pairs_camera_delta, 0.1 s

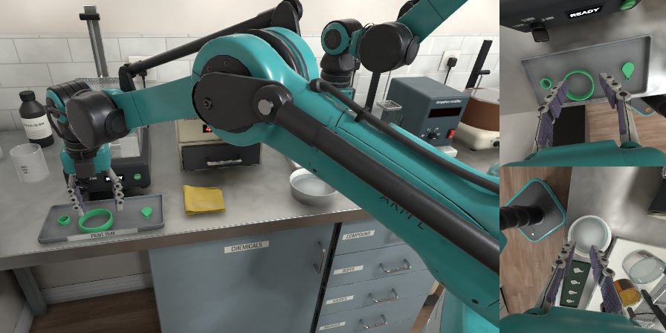R 175 -42 797, -4 85 52, -24 -52 82, 31. L -337 87 744, -8 80 60, 96 -10 26, 65. Camera 1427, 4 -85 -53

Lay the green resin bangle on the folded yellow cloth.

R: position x=+1 y=+0 z=-2 rotation rx=+0.0 ry=+0.0 rz=+0.1 | L: position x=-7 y=-1 z=-18 rotation rx=+0.5 ry=-4.3 rz=-3.1 grip=+19
